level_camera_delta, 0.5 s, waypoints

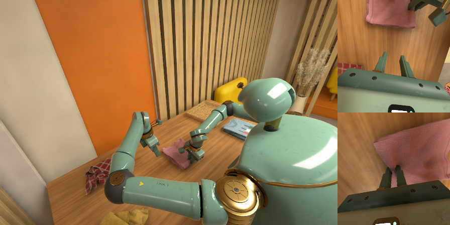R 83 699 648, -16 97 17, -61 -23 76, 14. L -104 566 592, 21 97 7, 53 -5 -85, 34. Base. Camera 1477, -3 50 87, 100 6 0

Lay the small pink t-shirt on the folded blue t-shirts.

R496501503513500511494 L500500500 B500500500
